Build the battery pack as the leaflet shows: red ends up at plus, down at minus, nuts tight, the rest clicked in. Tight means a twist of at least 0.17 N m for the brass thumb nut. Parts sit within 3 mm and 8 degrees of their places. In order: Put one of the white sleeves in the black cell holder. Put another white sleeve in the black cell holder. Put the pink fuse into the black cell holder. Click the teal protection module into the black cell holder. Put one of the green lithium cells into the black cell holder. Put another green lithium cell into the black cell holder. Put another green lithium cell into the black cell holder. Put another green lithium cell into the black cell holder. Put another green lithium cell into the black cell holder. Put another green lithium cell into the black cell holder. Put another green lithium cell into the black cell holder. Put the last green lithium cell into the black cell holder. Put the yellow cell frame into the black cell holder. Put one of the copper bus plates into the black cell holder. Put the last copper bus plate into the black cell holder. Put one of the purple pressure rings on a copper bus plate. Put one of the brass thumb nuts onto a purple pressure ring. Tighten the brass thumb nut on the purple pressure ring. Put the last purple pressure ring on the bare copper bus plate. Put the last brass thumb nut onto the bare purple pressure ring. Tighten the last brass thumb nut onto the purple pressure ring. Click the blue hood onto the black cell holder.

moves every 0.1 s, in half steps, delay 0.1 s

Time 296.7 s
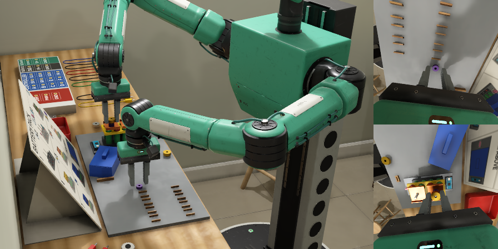C528 R447700645500600500407500464023e451613733 L473719588500600500405500468028e551655538

R502498500500574500500
R502498500500576500500
R502498500500576500500
R502498500500576500500
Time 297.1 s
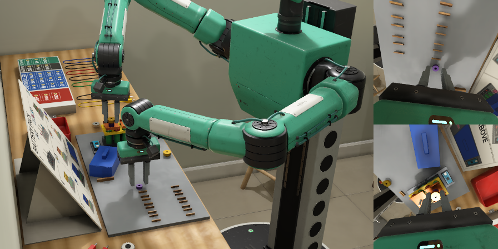C528 R447700645500600500401500513023e453610731 L473719588500600500405500468028e551655538

R502498500500576500500
R502498500500578500500
R502498500500576500500
R504498499500576500500
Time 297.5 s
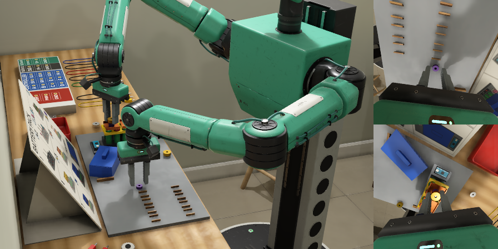C528 R447700645500600500423500564023e454605729 L473719588500600500405500468028e551655538

R504498499500576500500
R502498500500576500500
R502498500500576500500
R502498500500578500500
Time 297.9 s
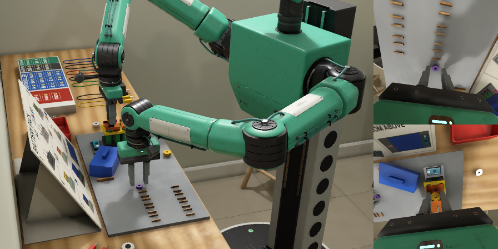C528 R447700645500600500470500595023e457600726 L473719588500600500405500468028e551655538

R502498500500578500500
R502498500500576500500
R502498500500576502500
R502498500500576502500
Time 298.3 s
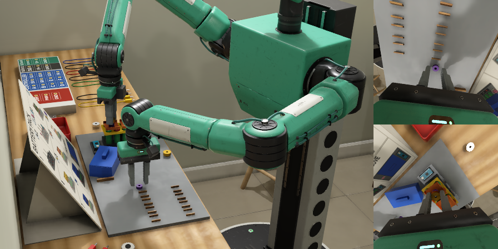C528 R447700645500600500526500596023e460595723 L473719588500600500405500468028e551655538

R502498500500578500500
R502498500498578500500
R502498500500570502500
R502498500500542500500
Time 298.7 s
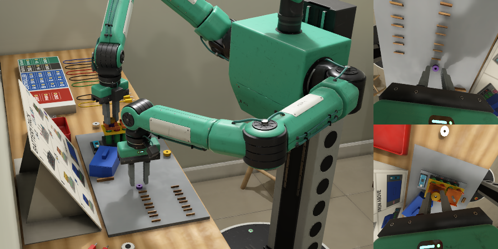C528 R447700645500600500574500567023e462592721 L473719588500600500405500468028e551655538

hold
hold
R502496500500500502515e491512504
R502496500500500502513e491512504
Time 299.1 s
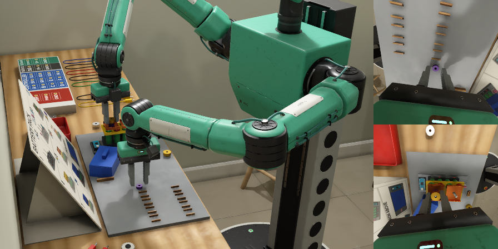C528 R447700645500600500585499552023e462592721 L473719588500600500405500468028e551655538

R504498501e494508501
Re497504497
hold
hold
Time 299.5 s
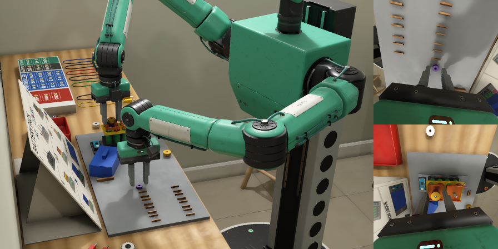C528 R447700645500600500585500552036e461594722 L473719588500600500405500468028e551655538

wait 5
R502498500500500500496
hold
R502498501500500500496
hold
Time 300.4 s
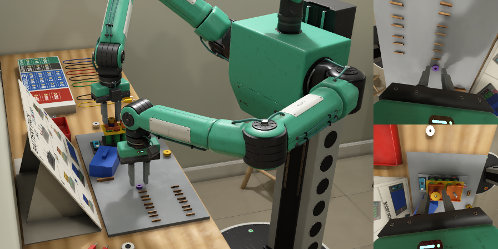C528 R447700645500600500585500552032e461594722 L473719588500600500405500468028e551655538

R502498500500500500496
hold
R502498500500500500496
hold
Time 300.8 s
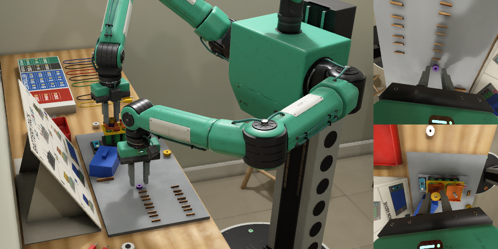C528 R447700645500600501585500552023e461594722 L473719588500600500405500468028e551655538

R502498500500500500496
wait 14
R502498500500500500515
R502498500500500500513
hold
hold
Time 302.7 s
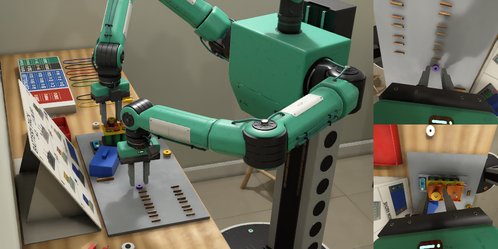C528 R447700645500600501585500552036e461594722 L473719588500600500405500468028e551655538

hold
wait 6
R502498501500494500500
R504498501500472500500
R504498499500450500500
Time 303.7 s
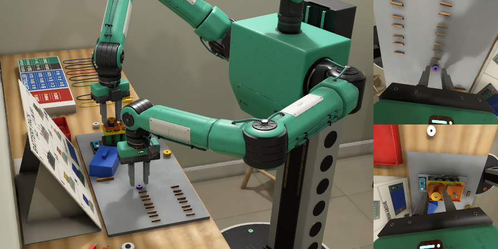C528 R447700645500600501583499556036e461594722 L473719588500600500405500468028e551655538

R502498500500438500500
R502498501500436500500
R502498501500438500500
R502498501500438500500
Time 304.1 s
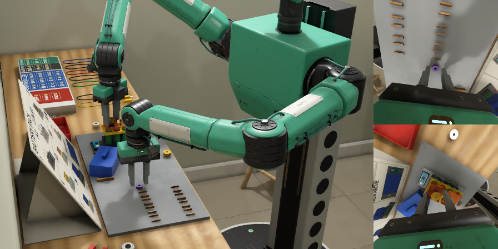C528 R447700645500600500550500586036e459598725 L473719588500600500405500468028e551655538

R502498500500438500500
R504498499500438500500
R502498500500438500500
R502498500500438500500
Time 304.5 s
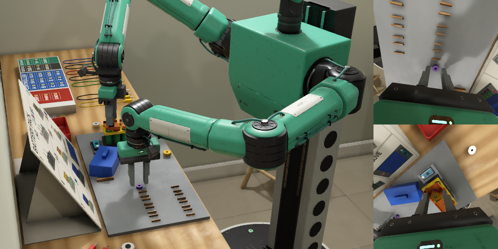C528 R447700645500600501507499600036e456602727 L473719588500600500405500468028e551655538

R502498500500438500500
R502498500500438500500
R504498499500438500500
R504498501500438500500
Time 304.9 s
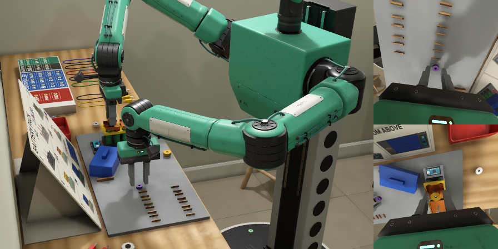C528 R447700645500600500461500592036e455605729 L473719588500600500405500468028e551655538

R502498501500438502500
R502498501500438500500
R504498499500438500500
R502498500500438500500
